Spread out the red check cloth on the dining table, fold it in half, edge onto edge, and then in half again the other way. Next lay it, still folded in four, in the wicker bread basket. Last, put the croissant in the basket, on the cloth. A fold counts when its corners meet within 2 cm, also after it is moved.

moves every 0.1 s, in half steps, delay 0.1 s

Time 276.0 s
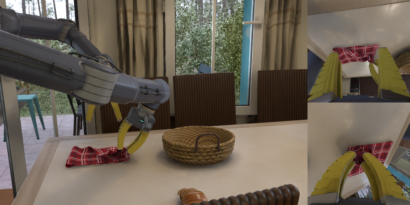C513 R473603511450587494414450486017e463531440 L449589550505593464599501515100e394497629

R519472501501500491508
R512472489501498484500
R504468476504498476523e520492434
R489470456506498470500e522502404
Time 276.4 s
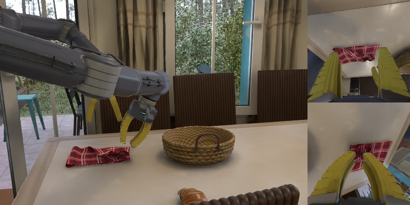C513 R476597510458590494411457485025e466527438 L449589550505593463599501515100e394497629

R474480442505496467523 L500500500
R459488439505496467500
R450496445505496467514
R443506452506496470500
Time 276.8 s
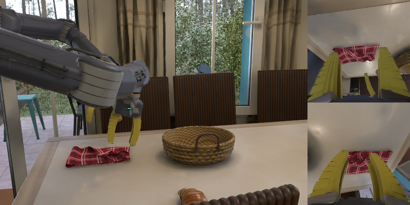C513 R470593499481598497404481482059e469527417 L449589550505593463599501515100e394497630

R438514460505496475505
R447516471502498482500
R462510482501498488500
R482506490500498493500
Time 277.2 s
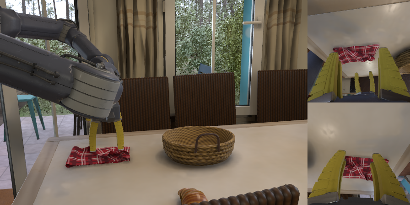C513 R458595491499600500402499480071e468530405 L449589550505593463599501515100e394497630

R493502496
hold
hold
R498504503499504502494
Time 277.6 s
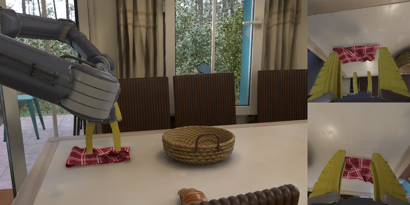C513 R457595490500600500402500479071e468531405 L449589550505593464599501515100e394497629

R495508504499508502481
R491512506500514500500
R489516509500518500469
R488518511500520500500
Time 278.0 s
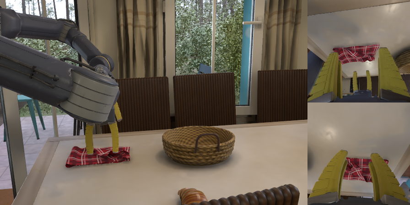C513 R456597491500600500401500486056e467532406 L449589550505593464599501515100e394497629

R487520513500522500477
R488520511501522498500
R486520510500522500481
R489518509500520500500
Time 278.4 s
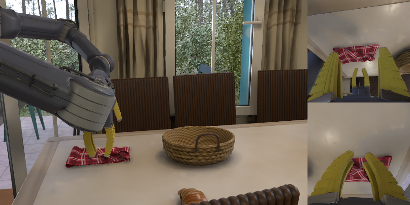C513 R453602494500600500400500503022e464539408 L449589550505593464599501515100e394497629

R488522511500518500490
R493526510500514500500
R496530509500508500500
R502530511
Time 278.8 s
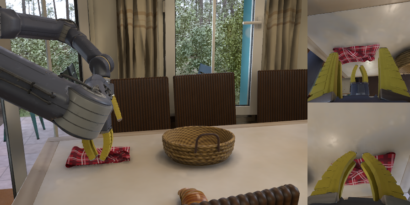C513 R452606496500600500401500513014e462542410 L449589550505593464599501515100e394497629

R505524513
R510514521
R513506528
R513500531
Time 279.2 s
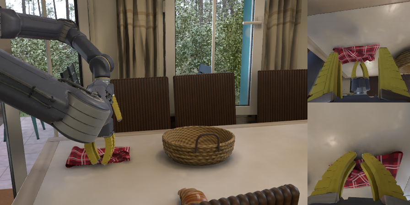C513 R454610500500600500401500514014e461545414 L449589550505593464599501515100e394497629

R513498531
R512498532
R514498533
R514494533
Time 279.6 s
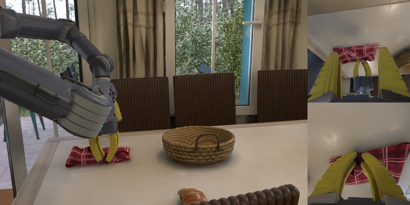C513 R456610506500600500401500514014e461545419 L449589550505593464599501515100e394497629

R516492533
R517492536
R517494536
R516492537
